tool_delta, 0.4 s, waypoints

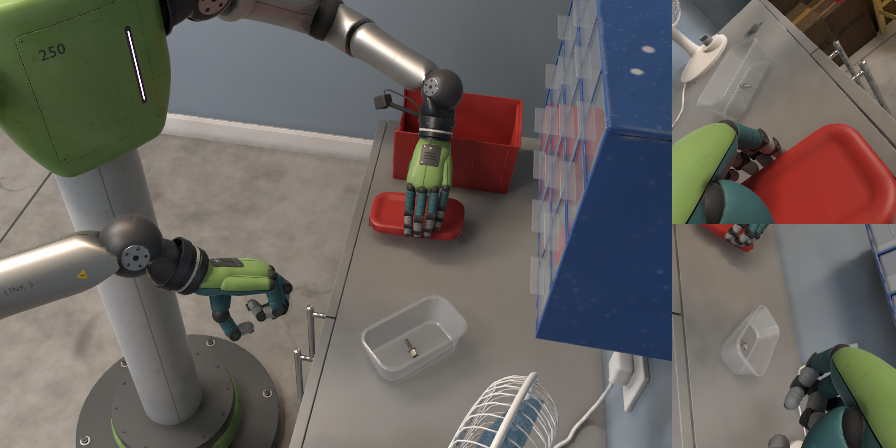R -96 773 556, 30 90 -30, 84 -10 54, 12, tips 17 28 107, 18 66 108, 6 44 74, -10 40 66, -21 39 59. L 145 916 919, -1 100 -6, 22 6 97, 93, tips 15 8 124, 21 -100 125, 4 -100 126, -13 -100 122, -28 -95 107. Camera 1781, 0 72 70, 100 0 0

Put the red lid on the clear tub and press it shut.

R500500500500500500501t500500500i500500500m500500500r500500500l500501499 L499491498500501495485t500470503i500518503m501510500r500505501l500500500
